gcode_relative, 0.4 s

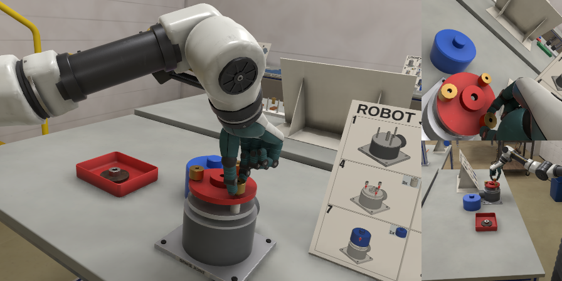R 499 -666 153, 0 0 -100, 100 10 0, 8, tips 15 30 124, 16 63 125, 7 44 70, -10 41 62, -21 40 56. Base. Camera 80 -902 387, 77 54 -33, 60 -80 8

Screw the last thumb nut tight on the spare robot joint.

G91 G1 X0.1 Y-1.0 Z0.4 A0.1 B0.1 C-6.0 S0.0
M100 (middle) 0.1 0.1 -2.7
M100 (ring) 0.1 0.4 -2.9
M100 (little) -0.5 0.6 -2.5
